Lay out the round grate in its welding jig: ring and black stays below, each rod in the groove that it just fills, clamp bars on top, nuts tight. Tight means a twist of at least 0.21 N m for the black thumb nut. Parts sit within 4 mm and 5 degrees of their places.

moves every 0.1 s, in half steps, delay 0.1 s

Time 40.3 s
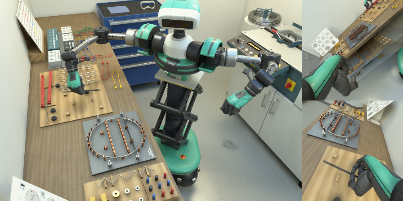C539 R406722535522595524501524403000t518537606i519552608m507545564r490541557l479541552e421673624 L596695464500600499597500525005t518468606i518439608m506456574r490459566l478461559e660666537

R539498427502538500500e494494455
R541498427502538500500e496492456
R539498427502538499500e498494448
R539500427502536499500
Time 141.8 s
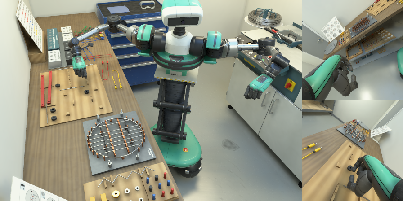C539 R395722583507600499535496406004t518533606i518560608m507544574r490540566l479539559e440667662 L629695494500600500586500551005t518468606i518439608m506456574r490459566l478461559e671666582

R443500594501500504500
R443502596503498505500
R443502596503498505500
R443504594501500504500
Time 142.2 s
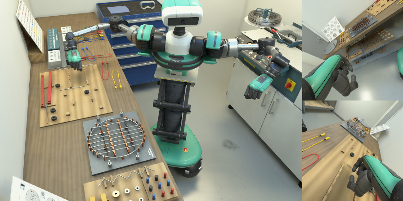C539 R384722601505600499535497406004t518533606i518560608m507544574r490540566l479539559e441668663 L629695494500600500586500551005t518468606i518439608m506456574r490459566l478461559e671666582

R447514588501500504500
R450522581503500505500
R461524561
R474522539503500503500
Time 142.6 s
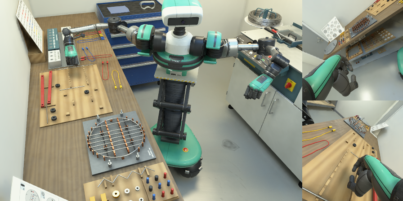C539 R373724620502600499535498406004t518533606i518560608m507544574r490540566l479539559e439670661 L629695494500600500586500551005t518468606i518439608m506456574r490459566l478461559e671666582

R484518523501498502500
R491510514
R494506507
R497504505
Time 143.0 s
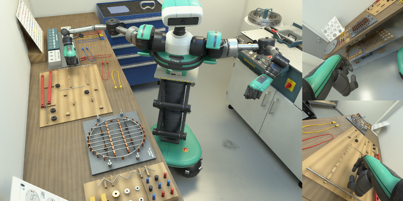C539 R369728627500600499536499407004t518533606i518560608m507544574r490540566l479539559e437671659 L629695494500600500586500551005t518468606i518439608m506456574r490459566l478461559e671666582

hold
hold
hold
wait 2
R498504510509502498500
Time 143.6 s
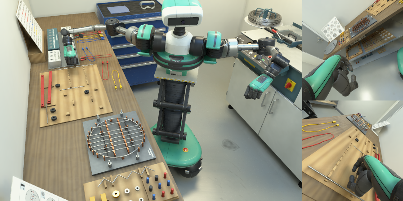C539 R368729627500600500536500407004t518533606i518560608m507544574r490540566l479539559e437671659 L629695494500600500586500551005t518468606i518439608m506456574r490459566l478461559e671666582

R495510519519504496500
R496516528526504494500
R497518530531504491500
R496524528533506491500
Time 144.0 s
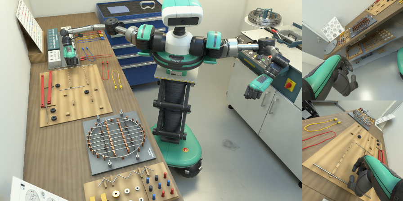C539 R368731631503599511534510407004t518533606i518560608m507544574r490540566l479539559e435670657 L629695494500600500586500551005t518468606i518439608m506456574r490459566l478461559e671666582

R497530524531506491500
R497530514522504493500
R499528506513502497500
R500520502506500499500
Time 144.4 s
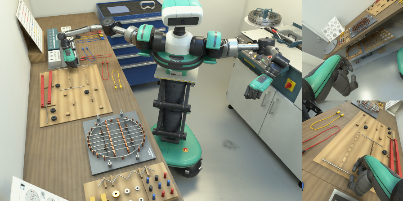C539 R367736637510594532532527409004t518533606i518560608m507544574r490540566l479539559e431668652 L629695494500600500586500551005t518468606i518439608m506456574r490459566l478461559e671666582

R500514500
R500508498
R500506498
hold
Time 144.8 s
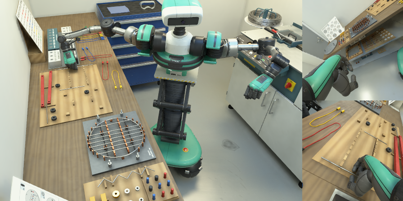C539 R367740638511593534532529410004t518533606i518560608m507544574r490540566l479539559e430669651 L629695494500600500586500551005t518468606i518439608m506456574r490459566l478461559e671666582

R500500500
Rt500503500i500497500
Rt500505500i500495500
Ri500495500
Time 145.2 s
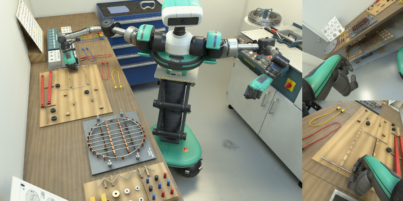C539 R367740638511593534532529410002t518534606i518559608m507544574r490540566l479539559e430669651 L629695494500600500586500551005t518468606i518439608m506456574r490459566l478461559e671666582

Ri501495500
Ri501495499
Rt500501500
Rt500502500i499500500
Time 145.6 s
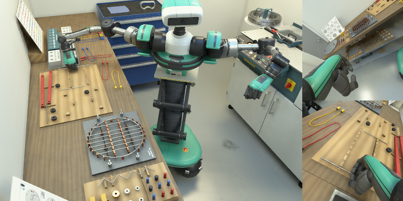C539 R367740637511593534532529410000t518538606i519554608m507544574r490540566l479539559e430669651 L629695494500600500586500551005t518468606i518439608m506456574r490459566l478461559e671666582

Rt500499499i500498499r500500499
Rt500501498i500496498m500500497r500500497l501501498
Ri501496498
Rt500503499i501496498m500500497r500500497l501500497
